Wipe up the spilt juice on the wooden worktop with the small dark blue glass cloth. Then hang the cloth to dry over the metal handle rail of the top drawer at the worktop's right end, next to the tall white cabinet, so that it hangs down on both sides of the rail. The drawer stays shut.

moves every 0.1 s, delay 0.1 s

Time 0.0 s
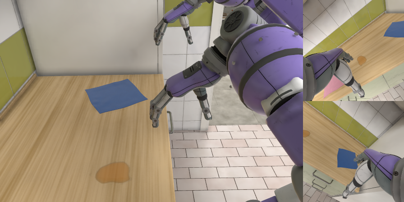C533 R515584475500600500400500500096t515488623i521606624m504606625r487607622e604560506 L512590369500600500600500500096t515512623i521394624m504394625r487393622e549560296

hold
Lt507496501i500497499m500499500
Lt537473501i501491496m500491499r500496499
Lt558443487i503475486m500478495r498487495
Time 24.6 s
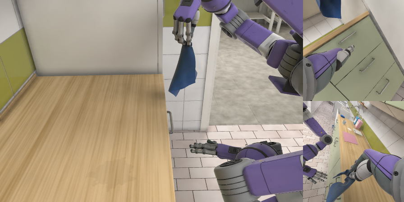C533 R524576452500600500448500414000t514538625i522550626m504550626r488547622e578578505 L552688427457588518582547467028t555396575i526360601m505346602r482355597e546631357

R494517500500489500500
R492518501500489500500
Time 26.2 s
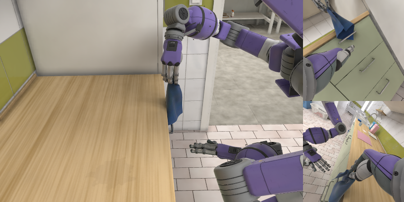C533 R515613452500600500476500403000t514538625i522550626m504550626r488547622e579590506 L552688427457588518582547467028t555396575i526360601m505346602r482355597e546631357

R506515500
R505511500
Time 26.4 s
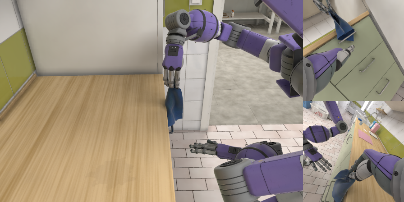C533 R516617452500600500476500403000t514538625i522550626m504550626r488547622e581590507 L552688427457588518582547467028t555396575i526360601m505346602r482355597e546631357

R503508500
R502506500
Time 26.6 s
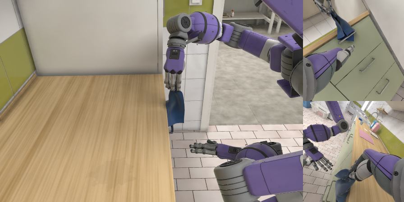C533 R517619452500600500476500403000t514538625i522550626m504550626r488547622e583591508 L552688427457588518582547467028t555396575i526360601m505346602r482355597e546631357

hold
hold
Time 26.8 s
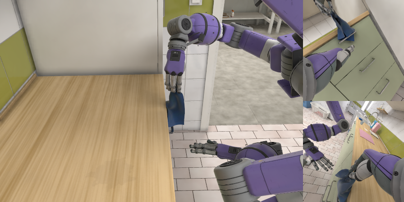C533 R518620452500600500476500403000t514538625i522550626m504550626r488547622e584591508 L552688427457588518582547467028t555396575i526360601m505346602r482355597e546631357

hold
hold
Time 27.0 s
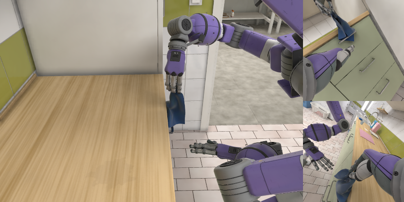C533 R518621452500600500476500403000t514538625i522550626m504550626r488547622e584591508 L552688427457588518582547467028t555396575i526360601m505346602r482355597e546631357

R500500500
hold
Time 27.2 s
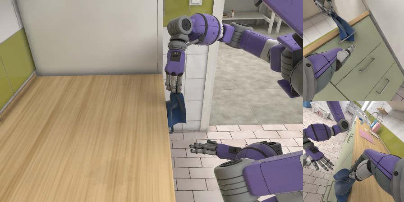C533 R518621452500600500476500403000t514538625i522550626m504550626r488547622e584591508 L552688427457588518582547467028t555396575i526360601m505346602r482355597e546631357

hold
hold
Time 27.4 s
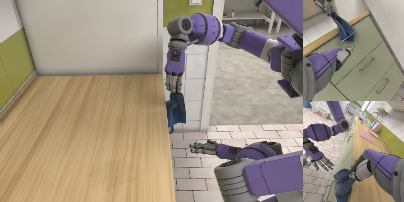C533 R518621452500600500476500403000t514538625i522550626m504550626r488547622e584591508 L552688427457588518582547467028t555396575i526360601m505346602r482355597e546631357

L496497509e503503501
L492494520e506507502
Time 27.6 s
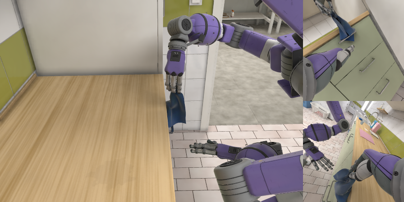C533 R518621452500600500476500403000t514538625i522550626m504550626r488547622e584591508 L552688427457588518582547467028t555396575i526360601m505346602r482355597e546631357

L488491529e509510505
L486489534e511512508
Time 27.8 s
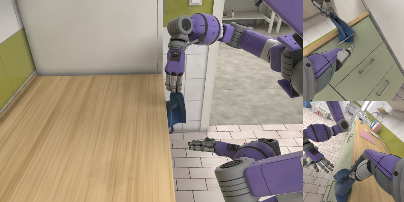C533 R518621452500600500476500403000t514538625i522550626m504550626r488547622e584591508 L550687431457588517582547467028t555396575i526360601m505346602r482355597e547632358

L485489536e513512510
L484489537e515512513
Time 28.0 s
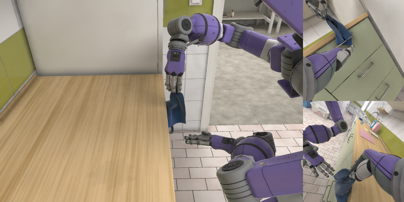C533 R518621452500600500476500403000t514538625i522550626m504550626r488547622e584591508 L547685438457589517582546467028t555396575i526360601m505346602r482355597e550635359

L483489533e515511513
L482491528e514510511
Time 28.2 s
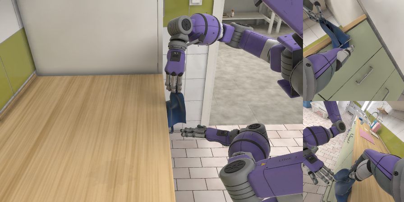C533 R518621452500600500476500403000t514538625i522550626m504550626r488547622e584591508 L544683446457589517582546467028t555396575i526360601m505346602r482355597e553637362

L477494520e511508505
L474497511e506506500
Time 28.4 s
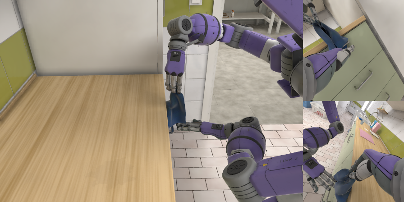C533 R518621452500600500476500403000t514538625i522550626m504550626r488547622e584591508 L540681452457589517582546467028t555396575i526360601m505346602r482355597e556639365

L478499505e505506496
L483500502e506508496
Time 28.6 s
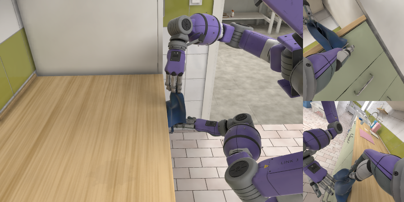C533 R518621452500600500476500403000t514538625i522550626m504550626r488547622e584591508 L535680455457589517582546467028t555396575i526360601m505346602r482355597e557641365

L487500500e505507496
L489500500e503505497
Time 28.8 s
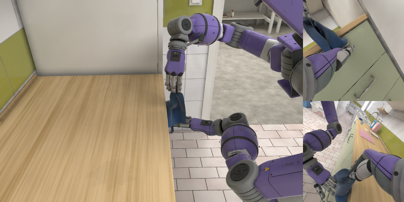C533 R518621452500600500476500403000t514538625i522550626m504550626r488547622e584591508 L531680455457589517582546467028t555396575i526360601m505346602r482355597e559642364

L493500500
Lm499499499
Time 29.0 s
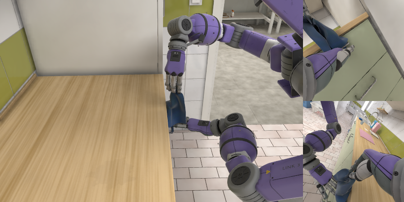C533 R518621452500600500476500403000t514538625i522550626m504550626r488547622e584591508 L528680455457589517582546467028t555396575i526360601m505347603r482355598e559643363

hold
hold
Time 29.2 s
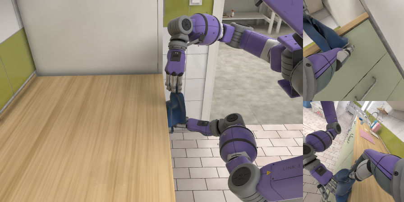C533 R518621452500600500476500403000t514538625i522550626m504550626r488547622e584591508 L528680455457588518582547467028t555396575i526360601m506348603r483356598e559643363

L496499500
L494499500m498498497r500499498e502502499
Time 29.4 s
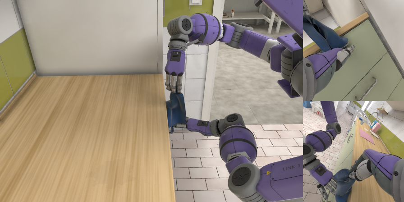C533 R518621452500600500476500403000t514538625i522550626m504550626r488547622e584591508 L528680455456588518582547467028t555396575i526360601m505348604r483356598e559644363

hold
Lm497497496
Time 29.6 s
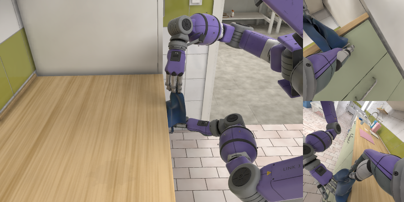C533 R518620452500600500476500403000t514538625i522550626m504550626r488547622e584591508 L528680456456588518581548467027t555396575i526360601m505349604r483357600e560644363

Lm497497496r499497496
hold
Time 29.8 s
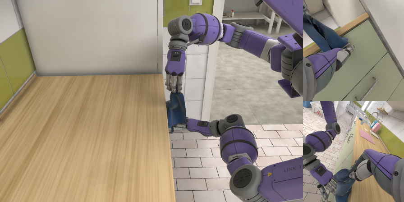C533 R518621452500600500476500403000t514538625i522550626m504550626r488547622e584591508 L528680456456588518581548467027t555396575i526360601m506348603r483357599e560645363

Lm496497496r499496496
Lm496497496
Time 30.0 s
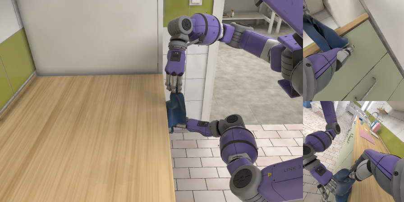C533 R518621452500600500476500403000t514538625i522550626m504550626r488547622e584591508 L528680456455588518581548467028t555396575i526360601m506348603r483357599e561645363

hold
hold
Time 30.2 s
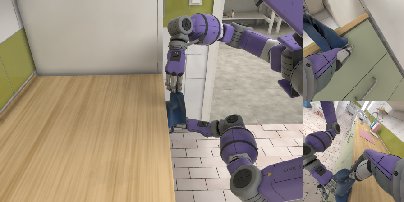C533 R518621452500600500476500403000t514538625i522550626m504550626r488547622e584591508 L528680456455588518581548467028t555396575i526360601m505348603r483355598e561645363

R501510501 L496505498499499498500e505505499
R503520502 L497512497499499496500m496496495e512511497
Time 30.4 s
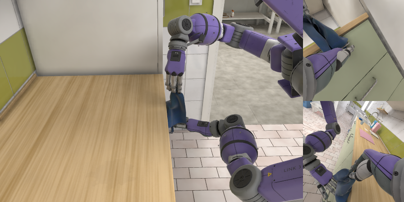C533 R518621452500600500476500403000t514538625i522550626m504550626r488547622e584591508 L528680456456588518581548466027t555396575i526360601m505348603r483355598e560645363

R505526502 L498518495498499494500r498499498e515513496
R505527502 L498522493498499493500m495498498e514512495
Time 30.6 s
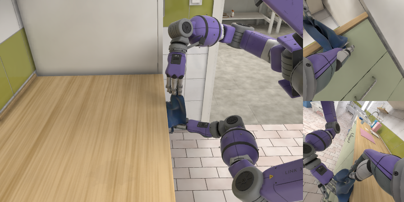C533 R519625453500600500476500403000t514538625i522550626m504550626r488547622e585592508 L528682455456588518581548466030t555396575i526360601m505344598r483353595e563647362

R505527503 L498524491498499493500r499501501e509509495
R507527502 L498523491498498493500
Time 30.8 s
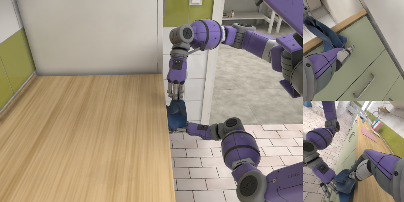C533 R520630453500600500476500403000t514538625i522550626m504550626r488547622e588592509 L529686454458589517582545465032t555396575i526360601m506340593r482353595e566650362

R507525502 L497522492498498492500m493506508r500501502
R508526502 L497522492498498492500m493508510
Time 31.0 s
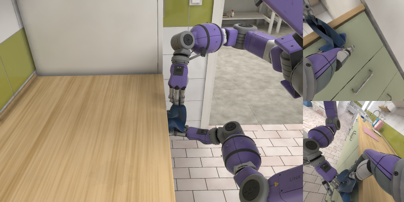C533 R521636454500600500476500403000t514538625i522550626m504550626r488547622e590593510 L529690453461591516583542465032t555396575i526359601m506339591r482354595e568651360

R507525501 L497522492497498492500m492509511
R506524501 L497520493498498492500r501501501
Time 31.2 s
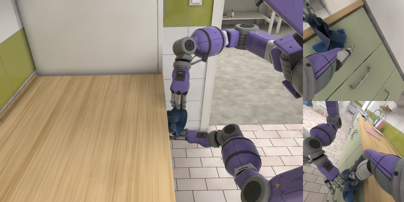C533 R523642454500600500476500403000t514538625i522550626m504550626r488547622e592593510 L530694452463592515585540464031t555396575i526359601m507341594r481354596e569652360

R506524501 L497513495m492505506
R506524500 L496507496499498495500m492505506
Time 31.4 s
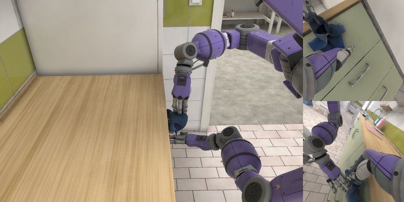C533 R525647454500600500476500403000t514538625i522550626m504550626r488547622e593593510 L530698451466593513586537464029t555396575i526359601m506344599r482355597e569652360

R504524500 Lm492506506
R502525500 Lm492506507
